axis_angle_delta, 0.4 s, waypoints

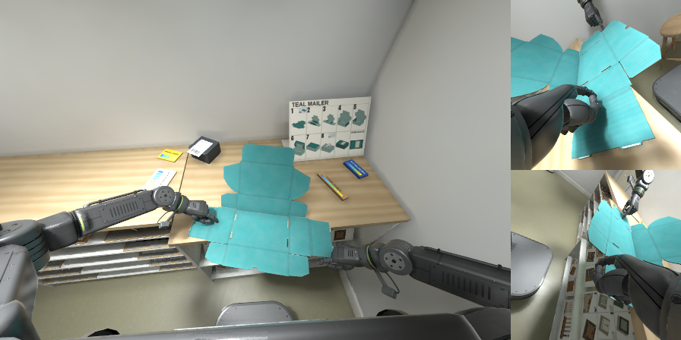R 260 -287 865, -2 -5 -100, 41 91 -6, 0, tips 28 65 79, 24 92 102, 4 33 54, -9 32 49, -19 32 46. L 445 185 868, 0 -3 -100, -9 100 -3, 0, tips 28 -66 80, 24 -92 102, 5 -34 54, -8 -31 49, -18 -32 45. Base. Head -3 48. Camera 129 -5 1511, 67 -3 -74, -5 -100 0

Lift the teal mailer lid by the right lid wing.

right position: -0.1 -0.2 -0.5; rotation: -0.83 0.22 -0.50 1.9; thumb: 0.0 0.0 0.0; index: 0.0 0.0 0.0; middle: 0.0 0.0 0.0; ring: 0.0 0.0 0.0; little: 0.1 0.0 0.0
left position: -0.1 0.2 -0.7; rotation: 1.00 0.02 -0.05 1.7; thumb: 0.0 0.0 0.0; index: -0.1 1.1 0.3; middle: 0.0 0.0 0.0; ring: 0.0 0.0 0.0; little: 0.0 0.0 0.0
base: 0.0 0.0 0.0
head: -0.2 0.0
